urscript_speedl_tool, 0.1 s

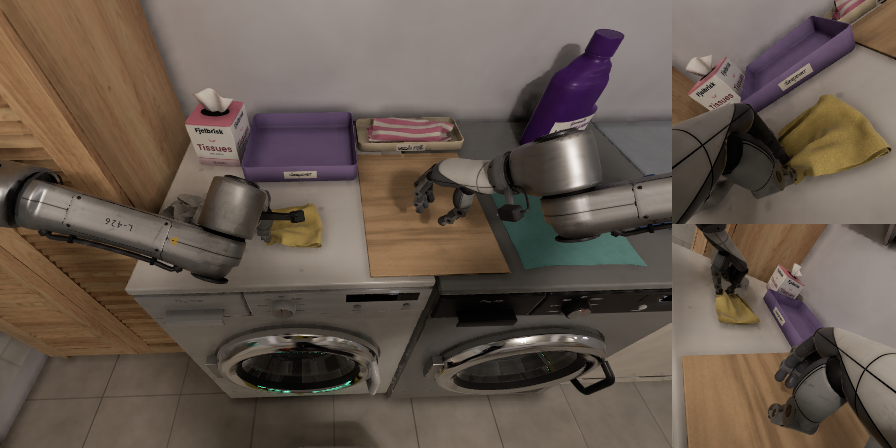R 186 456 426, -11 99 10, -71 -15 69, 29, tips 15 28 134, 25 73 135, 6 74 135, -11 74 131. L -146 526 430, -1 100 3, 17 3 -99, 0, tips 17 -43 133, 17 -62 134, 7 -49 68, -11 -46 60. Base. Head 0 49. Camera 548, 0 75 66, 100 0 0

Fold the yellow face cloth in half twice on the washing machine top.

speedl(in_tool([0.000, 0.000, 0.000, 0.00, 0.00, 0.00]), a=5) # right
rq_move(183) # right
set_thumb([0.000, 0.000, 0.000]) # right
set_index([0.000, 0.000, 0.000]) # right
set_middle([0.000, 0.000, 0.000]) # right
set_ring([0.000, 0.000, 0.000]) # right
speedl(in_tool([0.013, -0.010, -0.056, 0.00, 0.00, 0.00]), a=5) # left
rq_move(255) # left
set_thumb([0.000, 0.000, 0.000]) # left
set_index([0.000, 0.000, 0.000]) # left
set_middle([0.000, 0.000, 0.000]) # left
set_ring([0.000, 0.000, 0.000]) # left
set_base([0.000, 0.000, 0.00])
set_head([0.00, 0.00])
